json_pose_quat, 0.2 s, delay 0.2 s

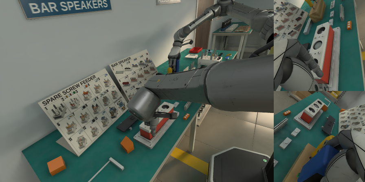R 593 -231 166, -1 1 -100, 21 98 0, 43, tips 14 21 133, 26 79 136, 7 80 135, -11 47 60. L 534 366 123, 0 0 -100, -33 95 0, 7, tips 16 -34 135, 17 -67 135, 7 -47 80, -11 -43 71. Base. Camera 354 772 565, 44 -75 -49, -89 -45 -11
{"right": {"position": [0.593, -0.231, 0.166], "rotation": [0.007, -0.106, -0.994, -0.002], "gripper": 0.043, "thumb": [0.014, 0.021, 0.133], "index": [0.026, 0.079, 0.136], "middle": [0.007, 0.080, 0.135], "ring": [-0.011, 0.047, 0.060]}, "left": {"position": [0.534, 0.366, 0.123], "rotation": [0.001, -0.165, 0.986, -0.002], "gripper": 0.007, "thumb": [0.016, -0.034, 0.135], "index": [0.017, -0.067, 0.135], "middle": [0.007, -0.047, 0.080], "ring": [-0.011, -0.043, 0.071]}, "base": [0.000, 0.000, 0.000]}

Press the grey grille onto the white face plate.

{"right": {"position": [0.594, -0.231, 0.171], "gripper": 0.055, "thumb": [0.013, 0.015, 0.134], "index": [0.026, 0.086, 0.136], "middle": [0.007, 0.087, 0.135], "ring": [-0.011, 0.045, 0.067]}, "left": {"index": [0.017, -0.067, 0.136]}}
